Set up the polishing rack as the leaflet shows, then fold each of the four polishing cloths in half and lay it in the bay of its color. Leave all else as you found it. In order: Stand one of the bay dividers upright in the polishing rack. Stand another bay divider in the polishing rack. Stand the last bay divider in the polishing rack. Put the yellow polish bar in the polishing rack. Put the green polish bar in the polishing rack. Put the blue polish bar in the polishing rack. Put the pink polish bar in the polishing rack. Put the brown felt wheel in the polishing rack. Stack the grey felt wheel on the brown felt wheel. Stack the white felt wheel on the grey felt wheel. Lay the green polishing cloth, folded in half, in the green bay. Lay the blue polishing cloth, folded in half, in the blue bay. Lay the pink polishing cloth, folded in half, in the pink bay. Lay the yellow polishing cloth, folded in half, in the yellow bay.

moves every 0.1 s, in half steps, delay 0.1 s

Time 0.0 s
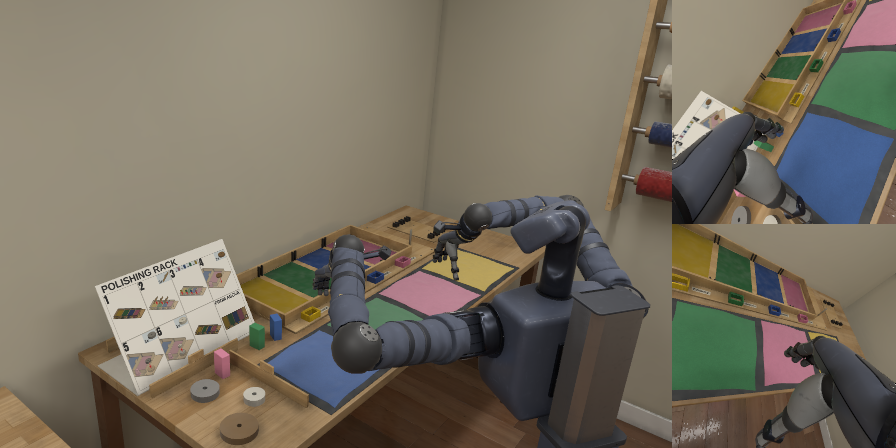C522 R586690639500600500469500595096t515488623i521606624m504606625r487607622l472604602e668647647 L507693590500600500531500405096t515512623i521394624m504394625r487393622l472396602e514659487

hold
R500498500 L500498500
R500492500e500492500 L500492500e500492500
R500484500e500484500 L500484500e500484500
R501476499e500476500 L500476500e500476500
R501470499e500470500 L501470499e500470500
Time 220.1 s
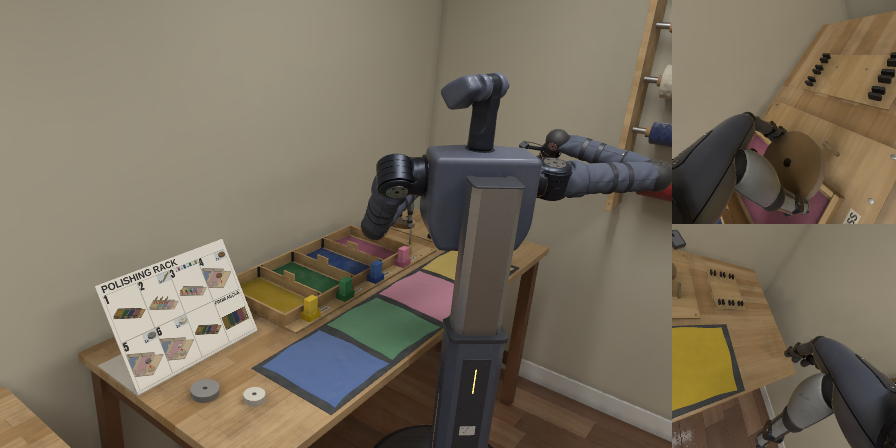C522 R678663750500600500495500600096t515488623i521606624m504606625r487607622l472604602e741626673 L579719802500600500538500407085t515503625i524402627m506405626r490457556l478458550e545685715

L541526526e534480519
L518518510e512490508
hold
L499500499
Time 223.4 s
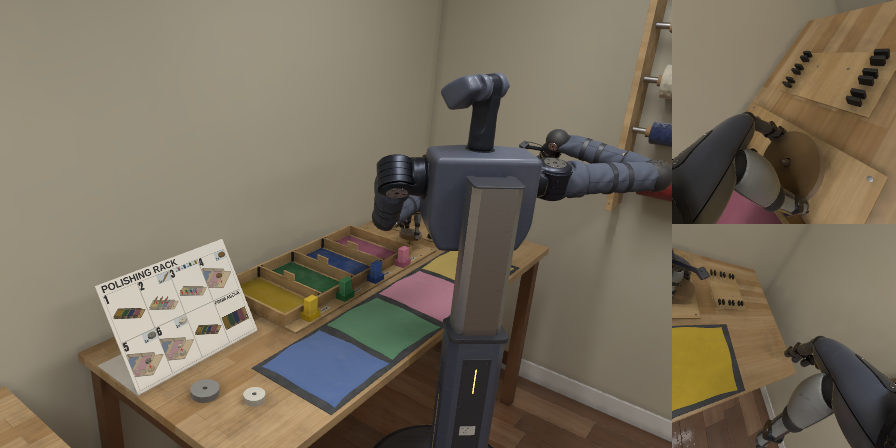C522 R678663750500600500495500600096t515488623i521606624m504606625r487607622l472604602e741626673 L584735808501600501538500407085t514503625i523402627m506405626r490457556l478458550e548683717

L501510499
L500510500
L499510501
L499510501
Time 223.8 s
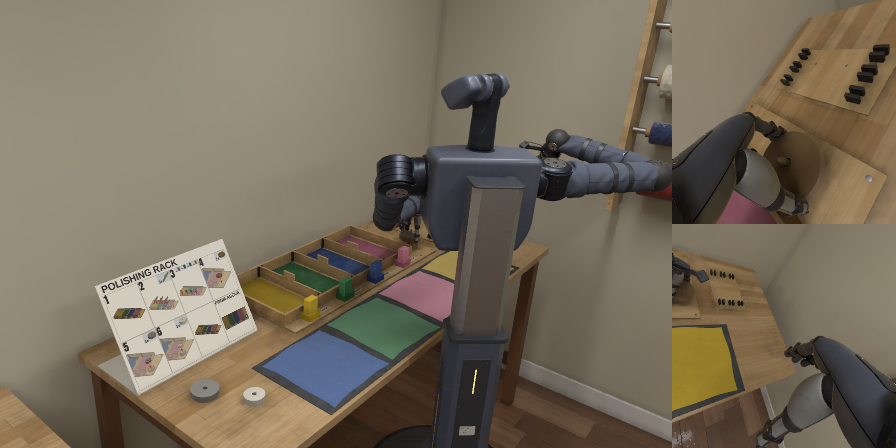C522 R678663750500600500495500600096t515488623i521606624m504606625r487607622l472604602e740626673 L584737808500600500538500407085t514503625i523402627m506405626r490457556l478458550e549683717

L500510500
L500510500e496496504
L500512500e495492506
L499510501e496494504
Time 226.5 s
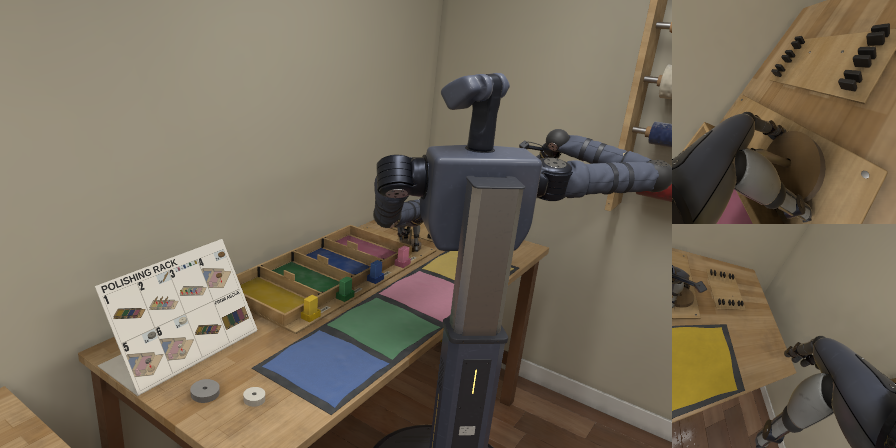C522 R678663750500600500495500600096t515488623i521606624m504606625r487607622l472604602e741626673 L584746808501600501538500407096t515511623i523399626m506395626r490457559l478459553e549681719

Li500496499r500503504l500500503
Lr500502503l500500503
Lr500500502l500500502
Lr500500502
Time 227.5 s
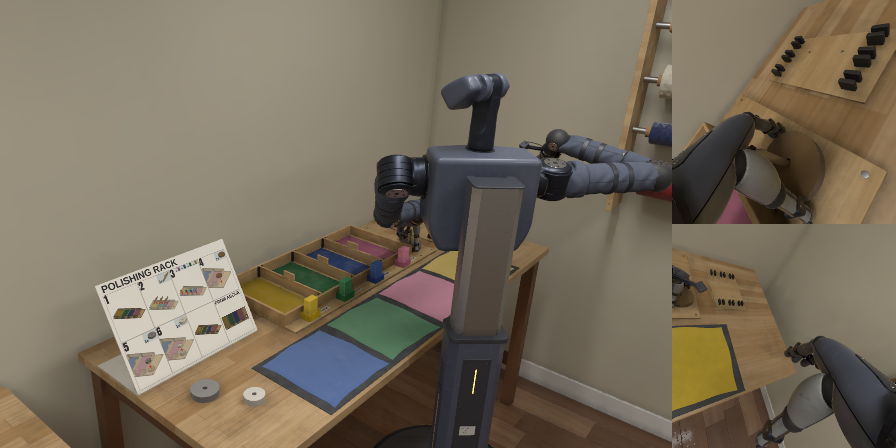C522 R678663750500600500495500600096t515488623i521606624m504606625r487607622l472604602e741626673 L584746808500600500538500407096t515512623i523395625m506394626r490460566l478460559e549681719

L500438500
L500414497
L492404491
L473410479500500500500
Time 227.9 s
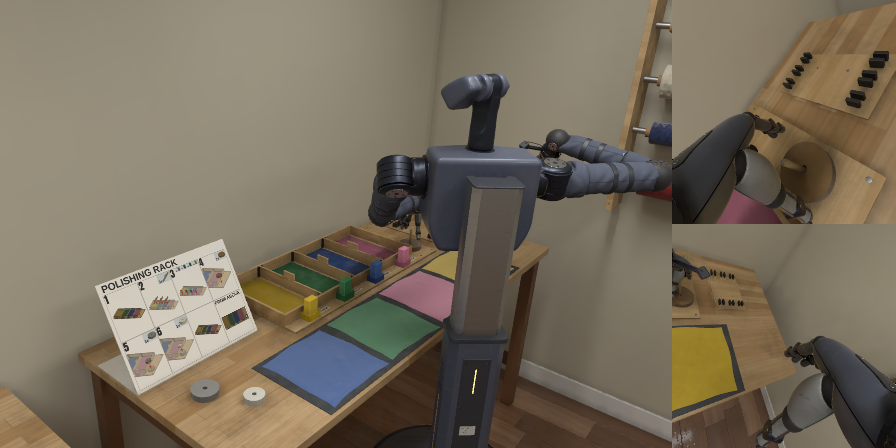C522 R678663750500600500495500600096t515488623i521606624m504606625r487607622l472604602e741626673 L584731808501600501538501407096t515512623i523395625m506394626r490459566l478460559e545680719

L451434464500498500500e431504487
L428466446500492500500
L417486437500486500500
L417494434497484500500
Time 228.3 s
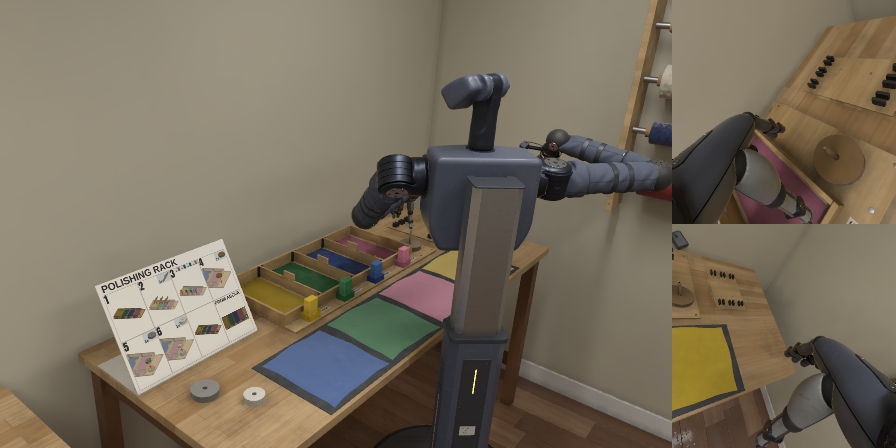C522 R678663750500600500495500600096t515488623i521606624m504606625r487607622l472604602e740626673 L572719799500600502541502409096t515512623i523395625m506394626r490459566l478460559e531682716

L418496432497482500500
L417500431497482500500e429514447
L418502430497482500500e429508444
L421502427499482501500
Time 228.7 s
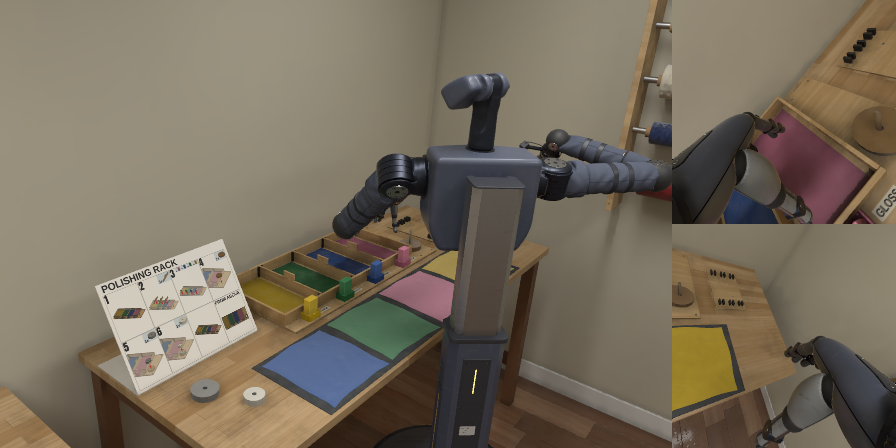C522 R678663750500600500495500600096t515488623i521606624m504606625r487607622l472604602e741626673 L552717782501600502554501416096t515512623i523395625m506394626r490459566l478460559e511686702

L421502424499482501500
L419504422499482499500
L422506422499482499500
L425504422499482501500
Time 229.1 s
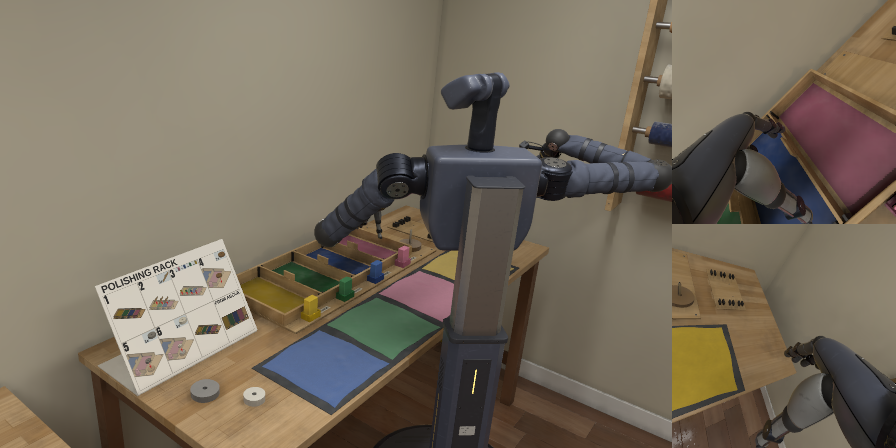C522 R678663750500600500495500600096t515488623i521606624m504606625r487607622l472604602e741626673 L535718765501600502565501424096t515512623i523395625m506394626r490459566l478460559e497687686

L428500422499482501500e439478430
L426498423497482500500e438468431
L426498423497484500500e441460425
L429500418500484500500e443450420
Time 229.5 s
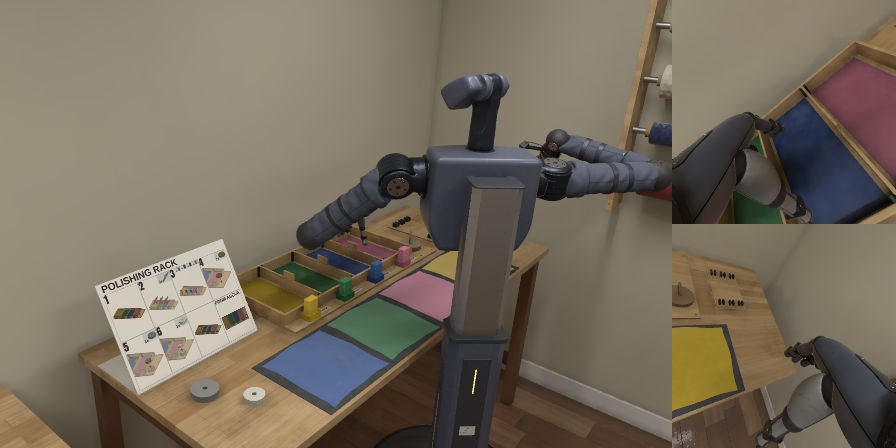C522 R678663750500600500495500600096t515488623i521606624m504606625r487607622l472604602e741626673 L518717747500600501575501433096t515512623i523395625m506394626r490459566l478460559e484680669

L429502415500482500500e443438420
L429502418499482499500e445424424
L432502420499482501500e448408435
L438504423499484501500
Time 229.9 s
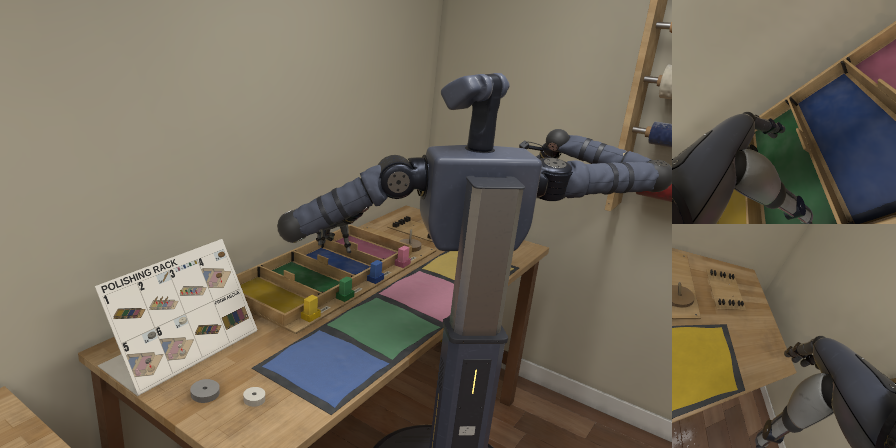C522 R678663750500600500495500600096t515488623i521606624m504606625r487607622l472604602e740626673 L503718729500600502583501444096t515512623i523395625m506394626r490459566l478460559e472663652

L447504431499486501500
L462502447499488501500
L472500462499492499500
L476500467499494499500e487350580
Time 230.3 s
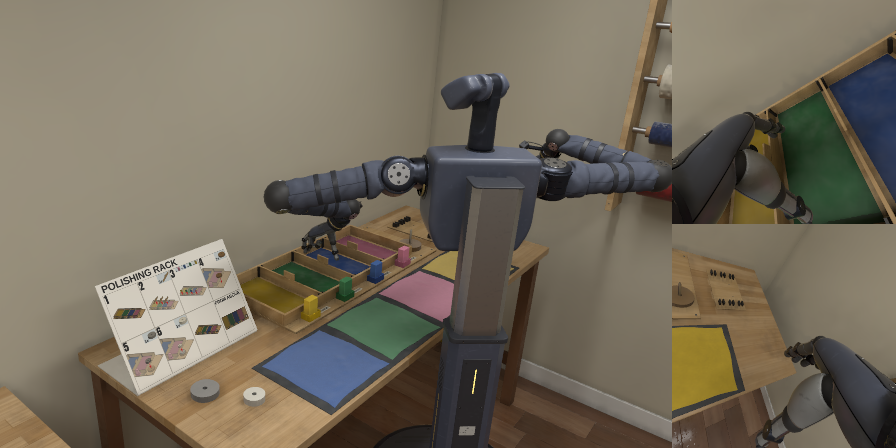C522 R678663749500600500495500600096t515488623i521606624m504606625r487607622l472604602e741626673 L494718716500600502588501452096t515512623i523395625m506394626r490459566l478460559e464635652

L478502467499494499500e505370582
L480500471500494500500e508420548
L486496485e507466517
Le501494501
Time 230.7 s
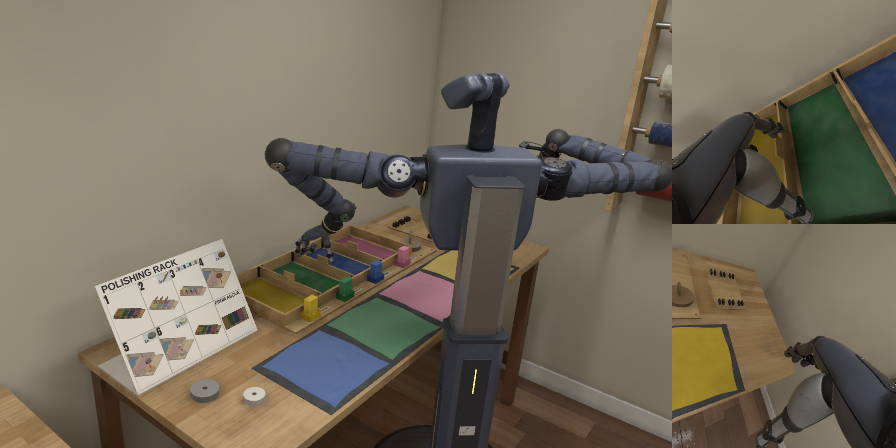C522 R678663750500600500495500600096t515488623i521606624m504606625r487607622l472604602e741626673 L490718711500600502589501455096t515512623i523395625m506394626r490459566l478460559e465616664

hold
hold
L477502463497492500500
L450502423499484501500
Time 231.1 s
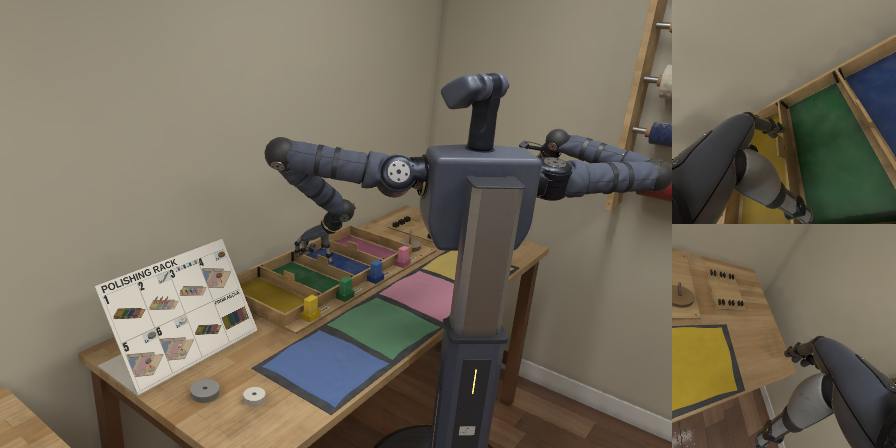C522 R678663750500600500495500600096t515488623i521606624m504606625r487607622l472604602e741626673 L489719710500600501590500456096t515512623i523395625m506394626r490459566l478460559e465616664

L444500407500482500500
L448502402500482500500e514450491
L452502404500482500500e507470468
L456504402500482500500e503480454
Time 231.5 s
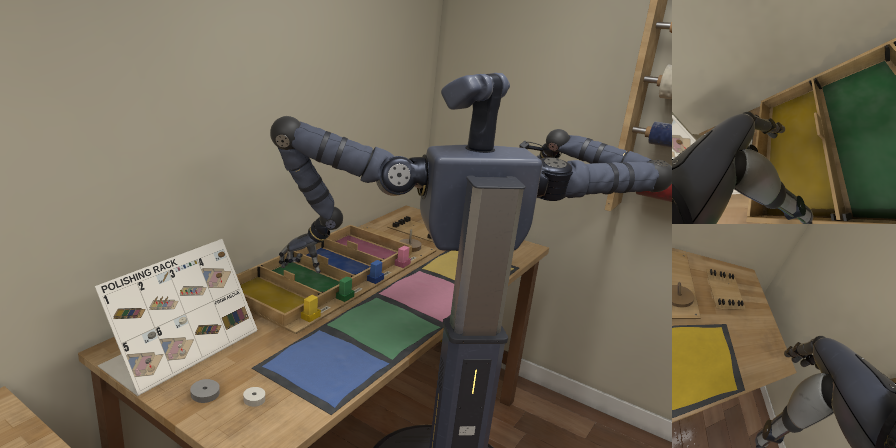C522 R678663750500600500495500600096t515488623i521606624m504606625r487607622l472604602e741626673 L476719687500600502595500470096t515512623i523395625m506394626r490459566l478460559e469600663

L459506399497482500500e502486453
L462506399497482500500e503490452
L459504399499484501500e505490437
L458502400499484501500e510490420
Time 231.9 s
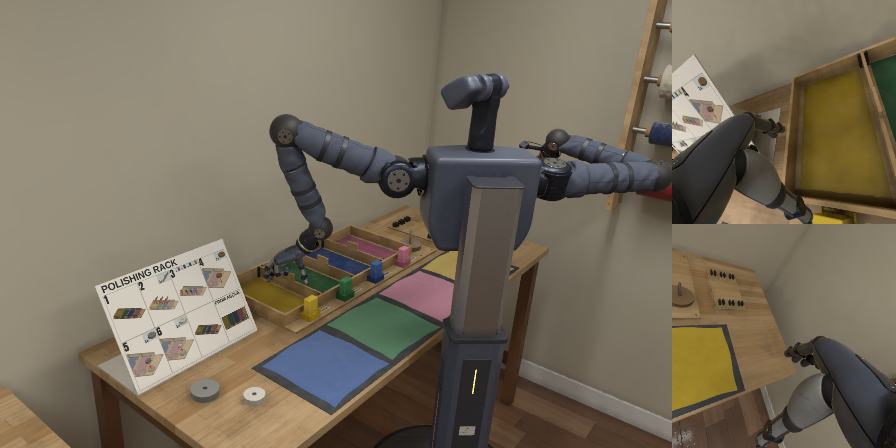C522 R678663750500600500495500600096t515488623i521606624m504606625r487607622l472604602e741626673 L468720668500600501598500481096t515512623i523395625m506394626r490459566l478460559e469598655

L456498399499482501500e516484410
L456498396499482499500e523484408
L457500395499482499500e529488411
L457502398497482500500e532494416
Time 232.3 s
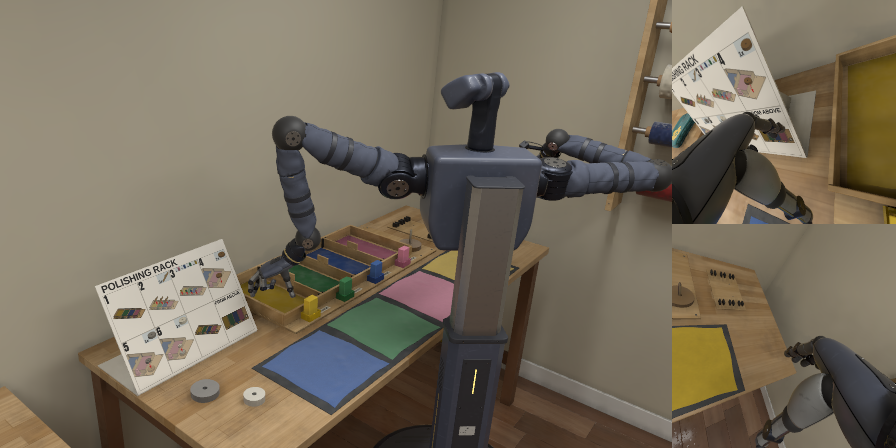C522 R678663750500600500495500600096t515488623i521606624m504606625r487607622l472604602e741626673 L458720645500600501600500494096t515512623i523395625m506394626r490459566l478460559e473595636

L459502399499482501500e534498423
L460502400500482500500e534502429
L462508402499482499500e538510424
L462512404499482499500e542520420
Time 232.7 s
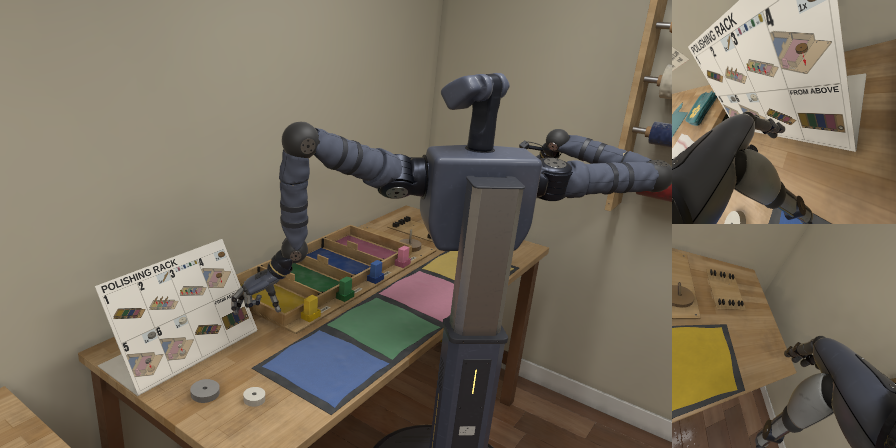C522 R678663750500600500495500600096t515488623i521606624m504606625r487607622l472604602e741626673 L449721620500600501600500509096t515512623i523395625m506394626r490459566l478460559e483596613

L461514406500482500500e545528422
L458514403499484501500e544536430
L453516402499484501500e536542441
L451520405499482501500e522546461
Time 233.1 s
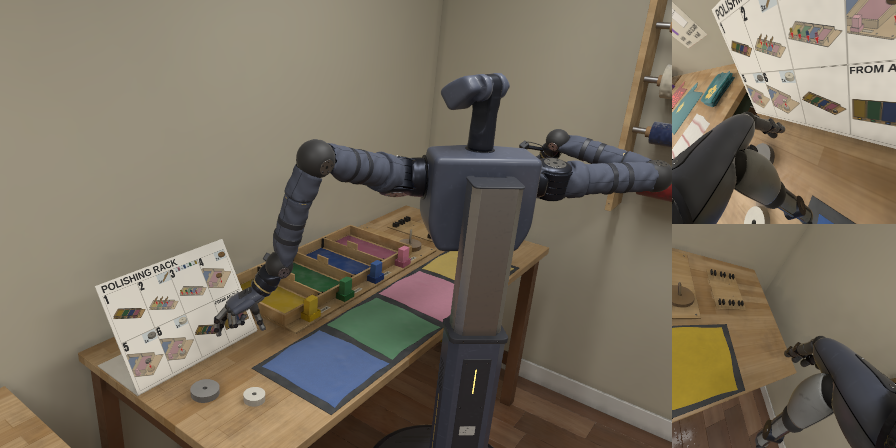C522 R678663750500600500495500600096t515488623i521606624m504606625r487607622l472604602e741626673 L439725599500600501597500522096t515512623i523395625m506394626r490459566l478460559e492604597

L445522408497482500500e515552468
L444520415499484499500e519558466
L457516434500490500500e520554472
L471516455499496501500e516548479
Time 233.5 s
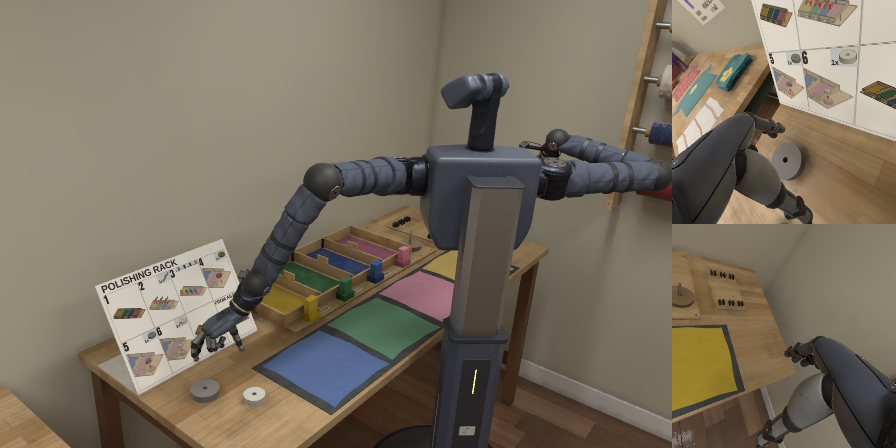C522 R678663750500600500495500600096t515488623i521606624m504606625r487607622l472604602e741626673 L429729582500600501594499533096t515512623i523395625m506394626r490459566l478460559e495613592

L475514465e511544485
L477516466499498501500e508546488
L477528469e511556488
L481540473e515570489
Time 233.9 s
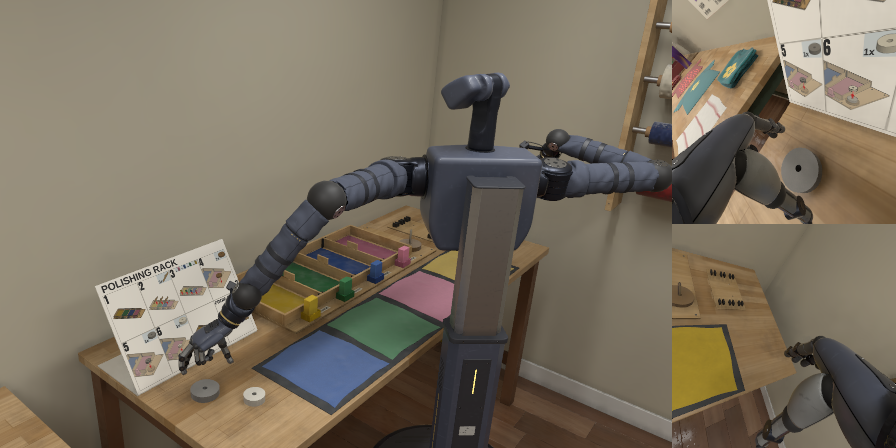C522 R678663750500600500495500600096t515488623i521606624m504606625r487607622l472604602e741626673 L424733573500600501594500534096t515512623i523395625m506394626r490459566l478460559e498623589

L489534485e511554494
L497514495e505524497
Le503508497
hold
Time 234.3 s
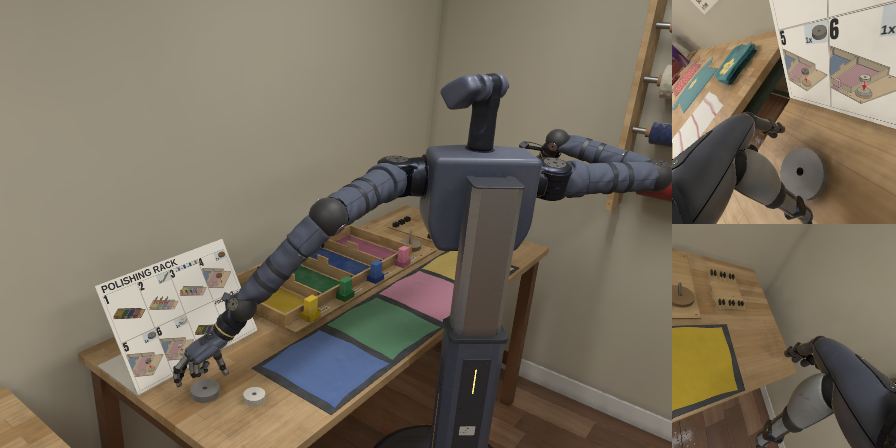C522 R678663750500600500495500600096t515488623i521606624m504606625r487607622l472604602e740626673 L422739571500600501594500534096t515512623i523395625m506394626r490459566l478460559e500633587

L500500500t500498501i500502501m500501500
L501504499t500495502i500504501m500505500
L503510500
L504510501
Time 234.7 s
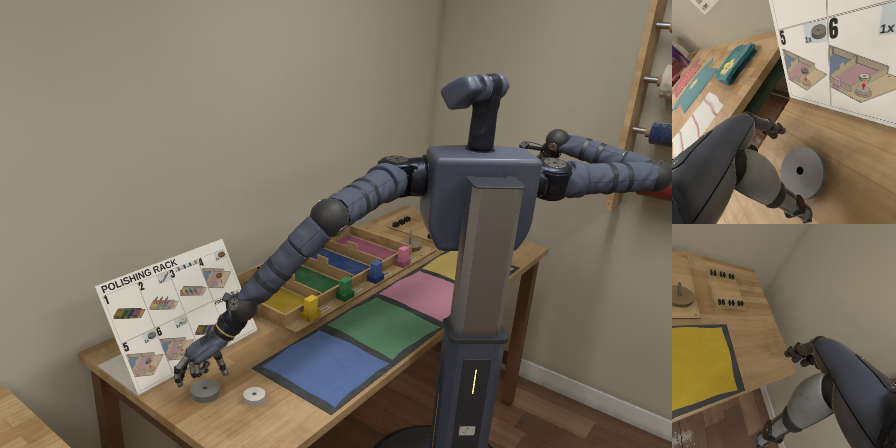C522 R678663750500600500495500600096t515488623i521606624m504606625r487607622l472604602e740626673 L422739571500600501594500534096t515510624i523399626m506397626r490459566l478460559e500634587

L504510501t500496501i500502500r500500499
L504510501t500489502i500506501m500505500r500500497l501500498
L503510500499500499500t500496501i500501500m500502500r500500499l501500500
L501510499t500503499i500498499m500499499r500500501
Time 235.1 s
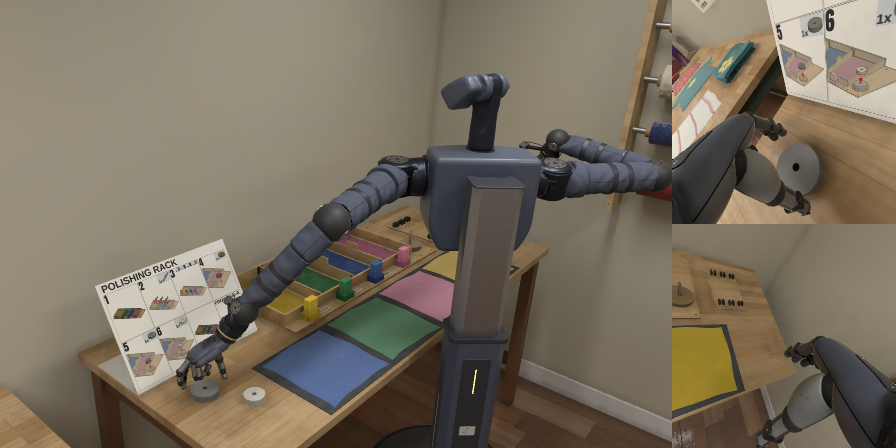C522 R678663750500600500495500600096t515488623i521606624m504606625r487607622l472604602e741626673 L423742571500600500594500534083t516501626i523403626m506402626r490459564l479460558e501637587

L500512500m500498499
L501512501m500499500
L501512501
L501510499
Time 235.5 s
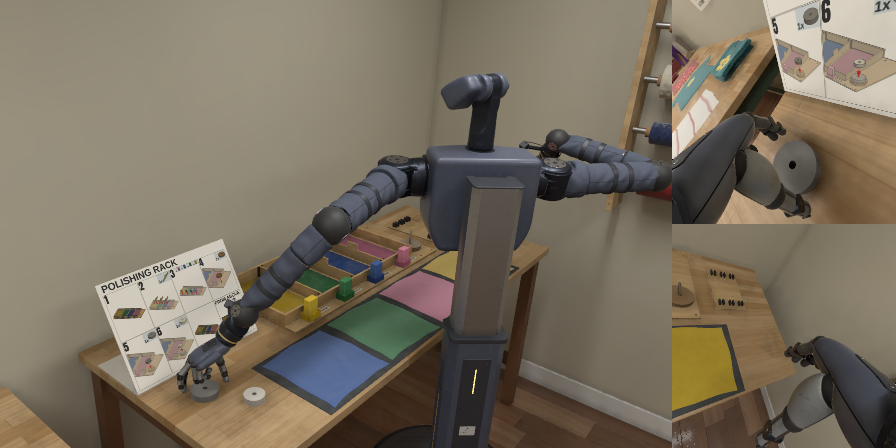C522 R678663750500600500495500600096t515488623i521606624m504606625r487607622l472604602e741626673 L423745571500600500594500535092t515507624i523400625m506400625r490459566l479460559e501640587

L500510500
L500512500
L500512500e507518498
L500512500
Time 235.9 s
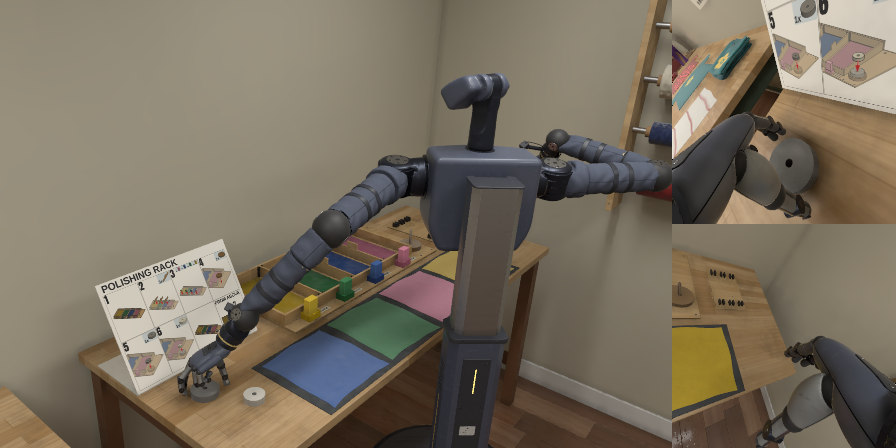C522 R678663750500600500495500600096t515488623i521606624m504606625r487607622l472604602e741626673 L423747571500600500594500534092t515507624i523400625m506400625r490459566l479460559e501641587

L500510500
L500508500
Le504510501
hold
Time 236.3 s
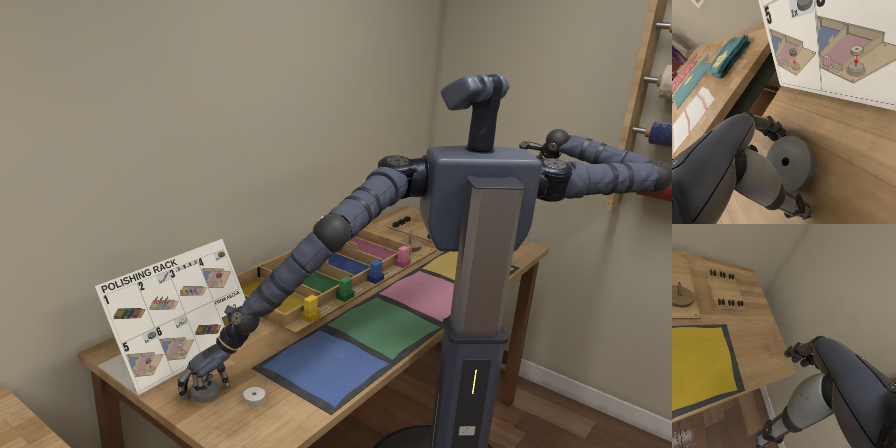C522 R678663750500600500495500600096t515488623i521606624m504606625r487607622l472604602e741626673 L423749571500600500594500534092t515507624i523400625m506400625r490459566l479460559e502645588

hold
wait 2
Lt500498500i500503500m500501500
Lt500494500i500506500m500505500
Li500506500
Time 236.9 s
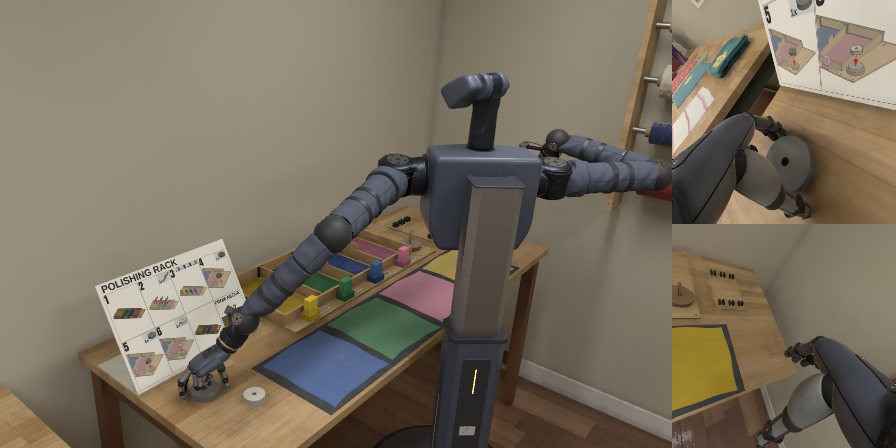C522 R678663750500600500495500600096t515488623i521606624m504606625r487607622l472604602e741626673 L423749571500600500594500534090t515506624i523402625m506400625r490459566l479460559e502645588

Lt500495500i500506500m500505500
Lt500495500i500506500m500505500
Lt500495500i500506500m500505500
Lt500495500i500506500m500505500
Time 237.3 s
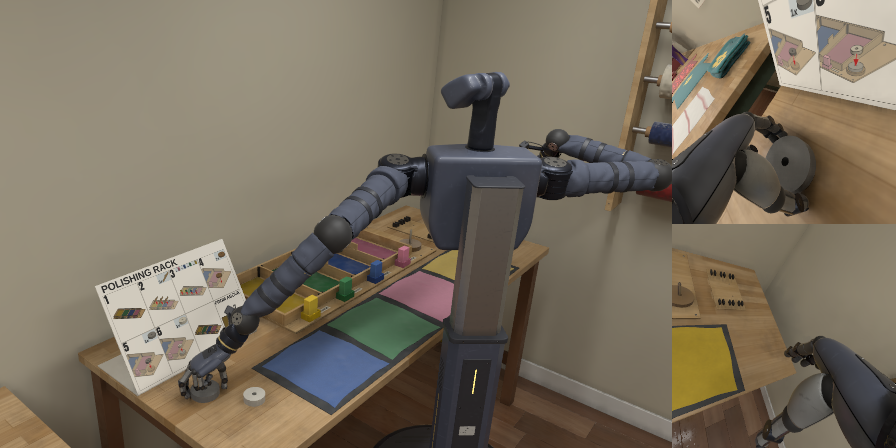C522 R678663750500600500495500600096t515488623i521606624m504606625r487607622l472604602e741626673 L423749571500600500594500534076t515499624i523410625m506407625r490459566l479460559e502645588

Lt500495500i500506500m500505500
Lt499500500i500501500m500505500
Lm500505500
L500500500m500505500
